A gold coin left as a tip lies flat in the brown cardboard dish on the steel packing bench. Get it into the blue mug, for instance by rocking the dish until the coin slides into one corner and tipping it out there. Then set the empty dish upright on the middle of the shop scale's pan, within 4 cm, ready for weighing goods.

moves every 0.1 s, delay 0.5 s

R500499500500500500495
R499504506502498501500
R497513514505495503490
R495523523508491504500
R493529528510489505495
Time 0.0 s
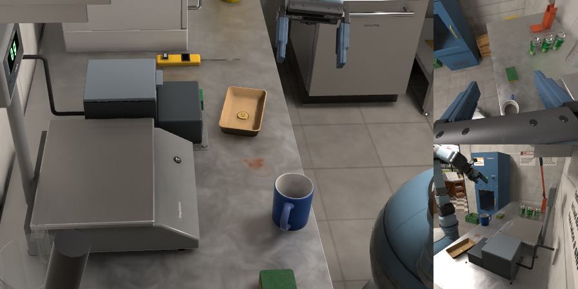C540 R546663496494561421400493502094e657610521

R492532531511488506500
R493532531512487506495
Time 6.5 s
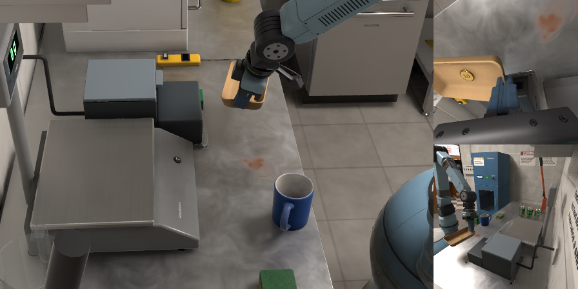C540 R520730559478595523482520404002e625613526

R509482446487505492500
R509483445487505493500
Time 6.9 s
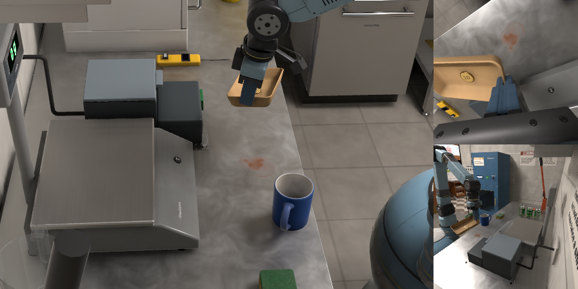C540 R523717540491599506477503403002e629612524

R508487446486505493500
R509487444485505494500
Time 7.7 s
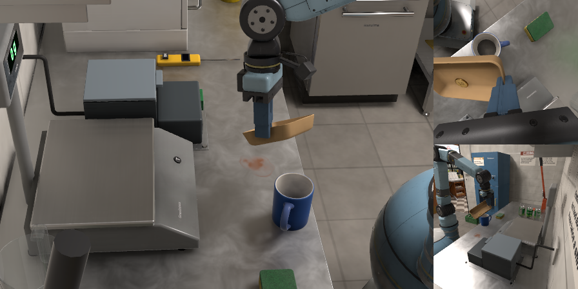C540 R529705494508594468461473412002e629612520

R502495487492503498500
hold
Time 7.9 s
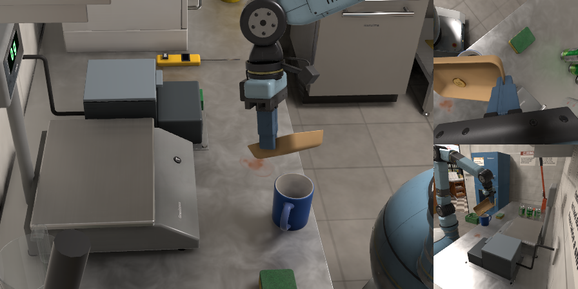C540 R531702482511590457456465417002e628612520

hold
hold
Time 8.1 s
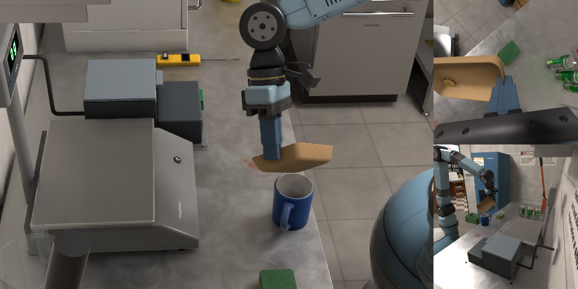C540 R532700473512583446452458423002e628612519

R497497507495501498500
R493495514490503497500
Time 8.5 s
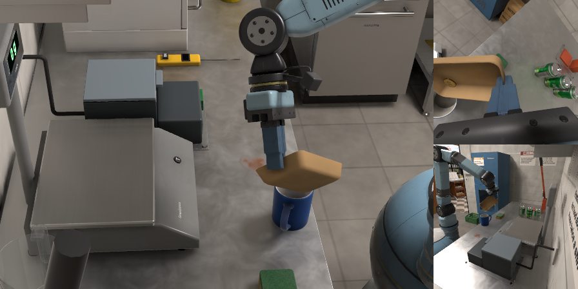C540 R532699468512578438448452429002e628612520

R489496525483504495500
R492496523483504496500
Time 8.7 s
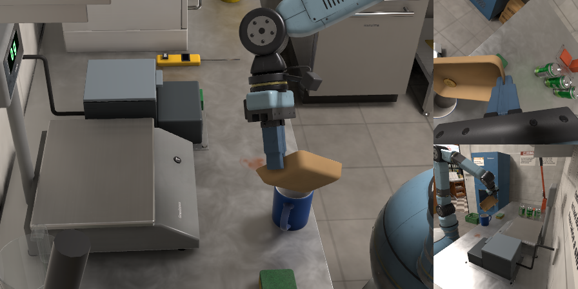C540 R532699468512577438448451430002e627612520

R494498521484503497500
R495499520486503497500
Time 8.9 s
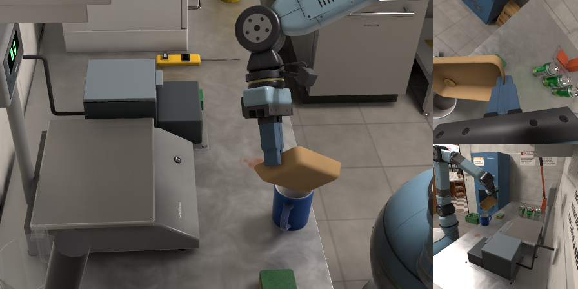C540 R530698472512571431445447436002e625613521

R496499519486503498500
R497499519486503498500
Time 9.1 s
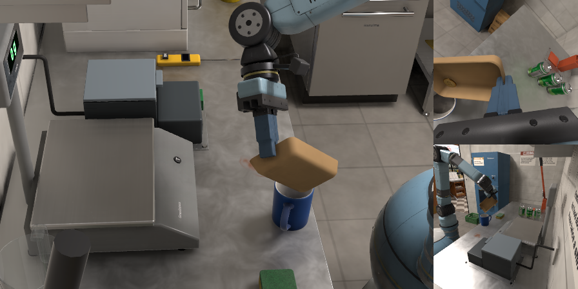C540 R528698477512561422441441445002e620614525

R497500520486503498500
R497500520486503498500
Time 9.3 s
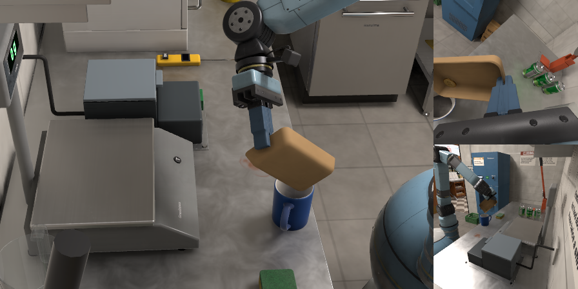C540 R527697482511551415438436454002e617615527

R498500517488502498500
R499500513491502498500
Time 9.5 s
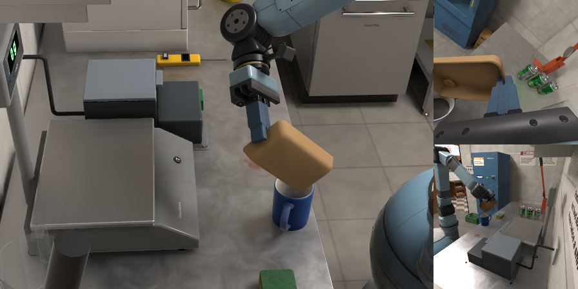C540 R526697486510542410436433462002e614616529

R500499507495501499500
hold
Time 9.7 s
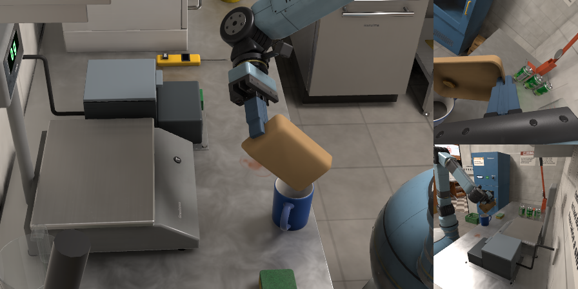C540 R525698490508532406435430471002e611617532

hold
hold
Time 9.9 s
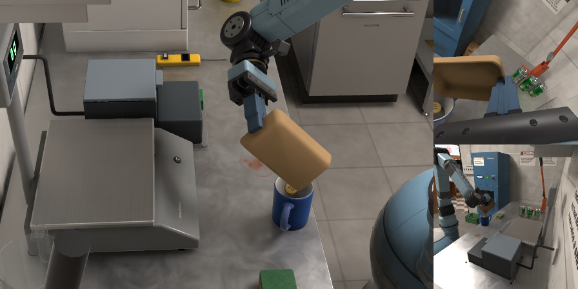C540 R524698494506522403433428479002e608619534

hold
hold
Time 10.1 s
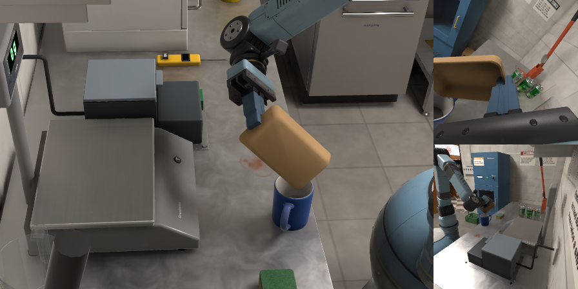C540 R524698497505517402432428484002e606619535

hold
R500499499
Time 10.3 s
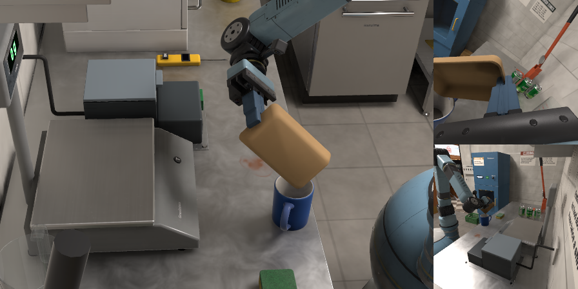C540 R524698497505516401433428485002e606619535

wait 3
R500487501504498503500
R498477500509496506500
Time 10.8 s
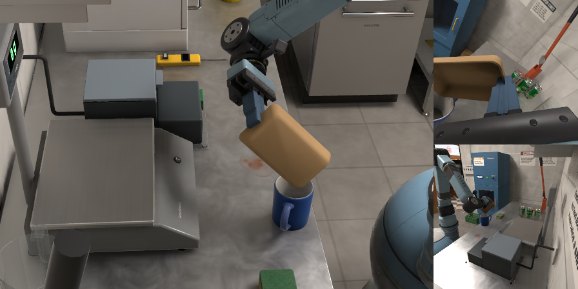C540 R524698497505516401433428484002e606619535

R494471499512494509500
R489473498513494510500
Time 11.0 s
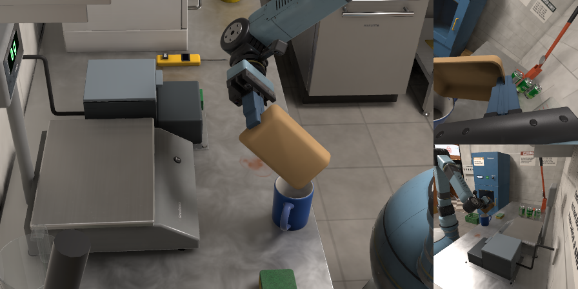C540 R524698496505516401433428484002e606619535

R486476497514494511500
R483481496515493511500
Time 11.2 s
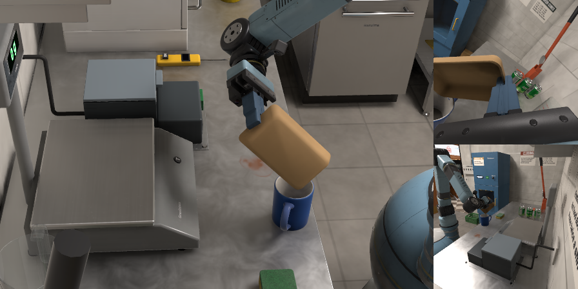C540 R524698496506517402433428484002e607619535

R481487496515493511500
R480491496514494510500
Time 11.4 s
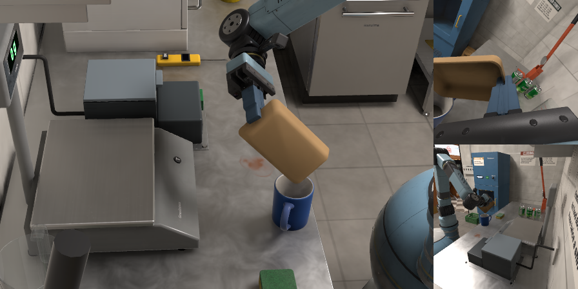C540 R523692496508525404437426476002e611617533

R478495496514494510500
R476499495515493511500
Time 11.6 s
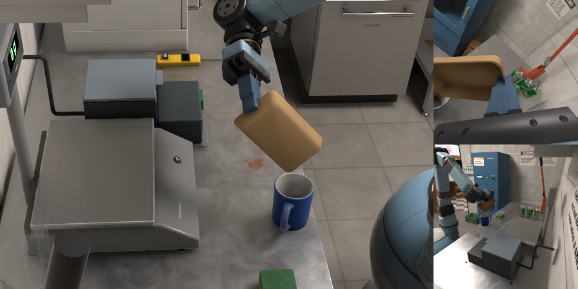C540 R521687496510535407444425465002e613617531

R475501495515493511500
R474503495515494511500
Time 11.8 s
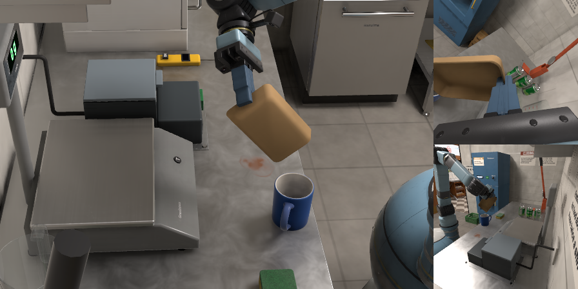C540 R517684495512547412453425454002e612617530

R473505495514494511500
R472507495514494511500
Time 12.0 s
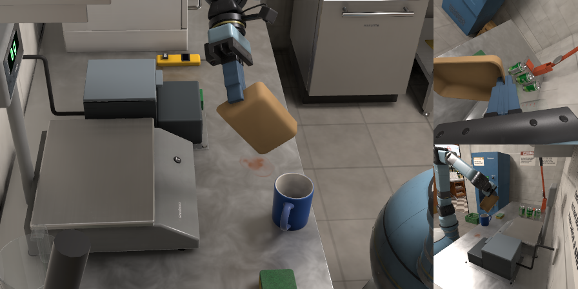C540 R512683494512556418460427444002e610617529

R472508495515494511500
R472509495515493511500
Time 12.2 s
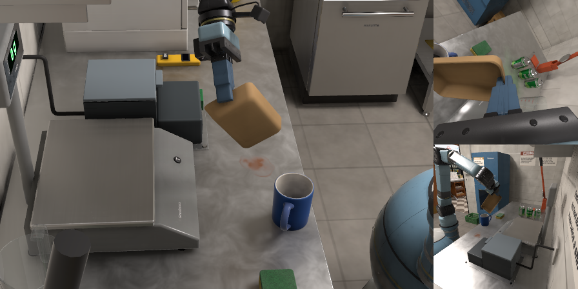C540 R507683493512566426469432434002e607618527

R471511495515493511500
R471514495515494511500
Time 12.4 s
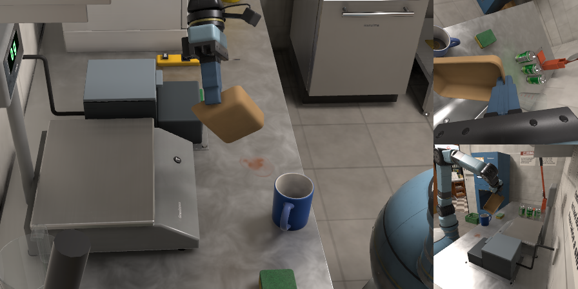C540 R501684492510575434477437425002e604620526

R471515495515494511500
R471516496515493511500
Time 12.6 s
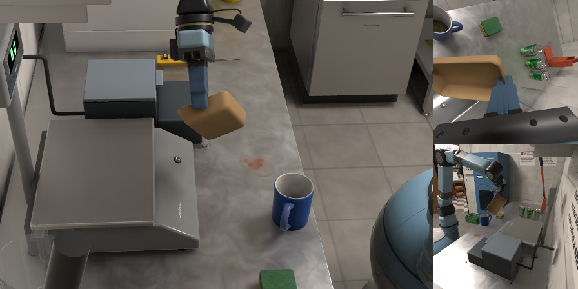C540 R495686491507582443486444418002e600621524

R471517496515493511500
R473519496514494511500
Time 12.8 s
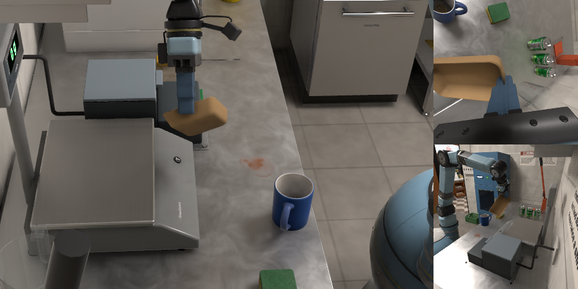C540 R489688490503588453494453412002e596623522

R474520496514494511500
R474521496515493511500
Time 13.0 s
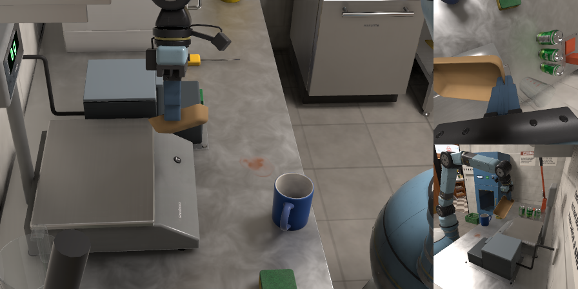C540 R483692489498593463502463407002e593625519

R475523496515493511500
R476525497515494511500
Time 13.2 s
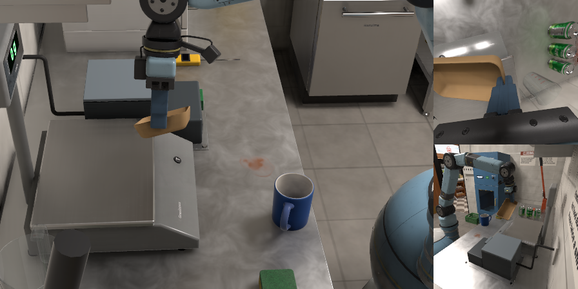C540 R476696488493596473509474404002e590627516

R478529498515494511500
R479533498514494511500e491509483
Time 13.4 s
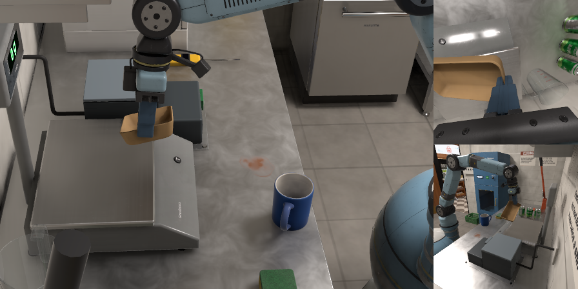C540 R471700488487598483515485402002e587629512

R481536498511495508500
R484537497507497505500
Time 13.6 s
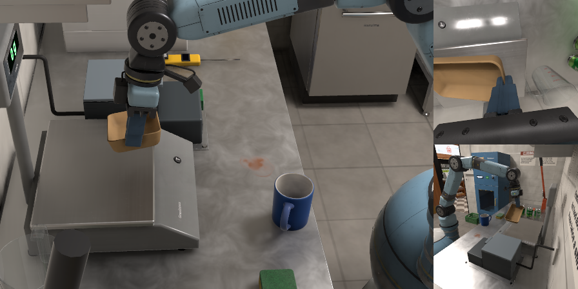C540 R465705487480598493521497402002e584631508

R490529498
R497516500
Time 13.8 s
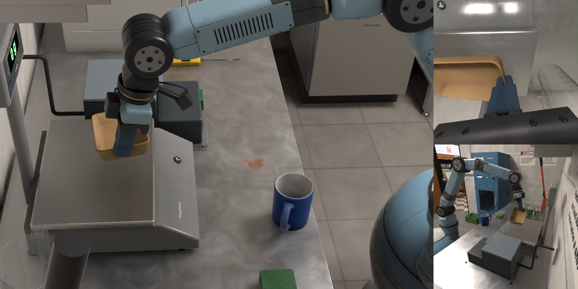C540 R460710486473596502525509404002e582633504

R501505501
hold
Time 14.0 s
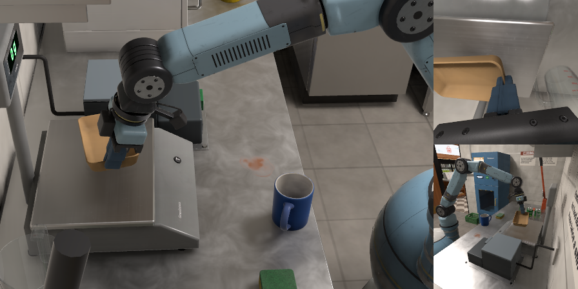C540 R455718486466593510529521406002e579635501

hold
hold
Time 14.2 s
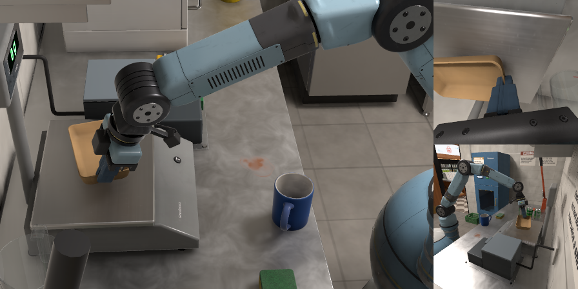C540 R452726485463592514530525408002e576638499

hold
hold
